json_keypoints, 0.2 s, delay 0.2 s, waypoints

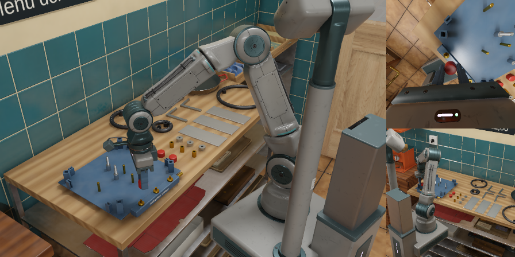R 325 349 105, 0 0 -100, 93 -38 0, 29. Base. Camera -450 825 845, 64 -56 -53, -65 -76 0
{"arm": {"points": [324.9, 349.3, 224.5, 302.6, 358.6, 104.5, 347.7, 340.3, 104.5]}, "base": [0.0, 0.0, 0.000]}

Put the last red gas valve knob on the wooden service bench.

{"arm": {"points": [364.0, 243.2, 248.7, 344.7, 250.5, 128.7, 382.4, 235.3, 128.6]}, "base": [-0.7, 0.1, 0.000]}
